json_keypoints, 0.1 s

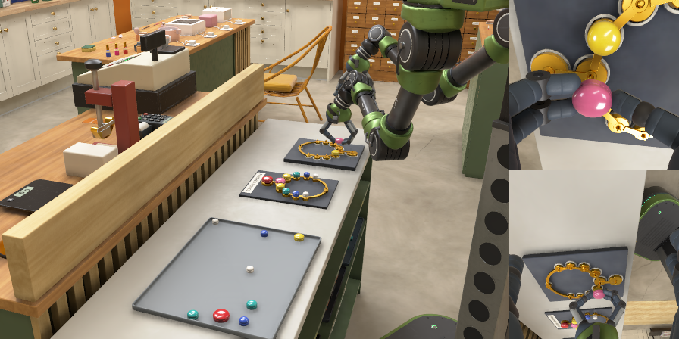R 700 -231 992, -14 22 -97, -84 -54 0, 126, tips 0 -75 146, 12 74 147, -12 74 147. L 573 -23 873, -7 -4 -100, 86 50 -8, 22, tips 0 20 129, 12 -19 131, -12 -20 131. Base. Camera -712 1380 1608, 72 -57 -41, -62 -79 0
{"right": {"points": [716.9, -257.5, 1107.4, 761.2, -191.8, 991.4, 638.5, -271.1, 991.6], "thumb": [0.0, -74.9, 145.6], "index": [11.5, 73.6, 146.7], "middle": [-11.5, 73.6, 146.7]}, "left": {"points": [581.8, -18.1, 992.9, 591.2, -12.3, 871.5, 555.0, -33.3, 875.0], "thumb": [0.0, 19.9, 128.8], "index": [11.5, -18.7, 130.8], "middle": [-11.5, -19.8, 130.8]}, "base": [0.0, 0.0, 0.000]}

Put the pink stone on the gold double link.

{"right": {"points": [717.0, -257.6, 1107.4, 761.2, -191.9, 991.4, 638.5, -271.2, 991.7]}, "left": {"points": [580.6, -18.5, 990.1, 583.5, -16.4, 869.4, 560.3, -29.9, 871.6], "thumb": [0.0, 16.0, 127.2], "index": [11.5, -15.6, 130.0], "middle": [-11.5, -15.9, 129.2]}, "base": [0.1, -0.1, 0.000]}
